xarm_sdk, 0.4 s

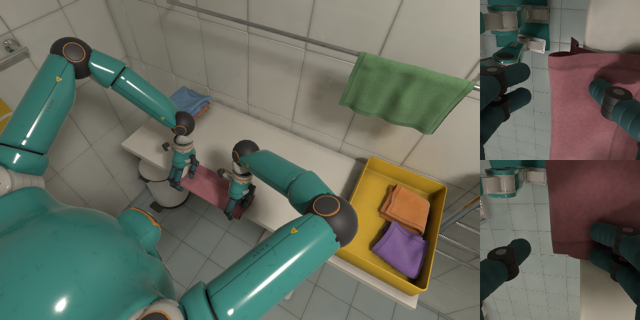R 403 -90 886, -23 0 -97, 97 6 -23, 48, tips 0 -33 146, 12 32 147, -12 32 147. L 390 119 885, -23 -1 -97, 97 5 -23, 48, tips 0 33 146, 12 -32 146, -12 -32 147. Base. Camera 94 -349 1667, 48 37 -79, 58 -81 -2
right.set_servo_cartesian([403.3, -90.3, 885.5, -166.5, -0.9, 93.1])
right.set_gripper_position(323)
right.move_thumb(0.0, -32.9, 145.5)
right.move_index(11.5, 31.9, 146.7)
right.move_middle(-11.5, 32.1, 146.5)
left.set_servo_cartesian([390.4, 118.8, 885.2, -166.8, 0.1, 93.1])
left.set_gripper_position(321)
left.move_thumb(0.0, 32.8, 145.5)
left.move_index(11.5, -31.9, 146.3)
left.move_middle(-11.5, -31.8, 146.5)
base.move(0.0, 0.0, 0.0)

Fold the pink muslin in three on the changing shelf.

right.set_servo_cartesian([405.5, -90.4, 883.6, -167.3, -0.8, 93.2])
right.set_gripper_position(341)
right.move_thumb(0.0, -34.5, 145.5)
right.move_index(11.5, 33.6, 146.6)
right.move_middle(-11.5, 34.0, 147.2)
left.set_servo_cartesian([392.1, 118.7, 884.2, -167.6, 0.2, 93.6])
left.set_gripper_position(328)
left.move_thumb(0.0, 32.9, 145.7)
left.move_index(11.5, -32.5, 146.3)
left.move_middle(-11.5, -32.5, 146.5)
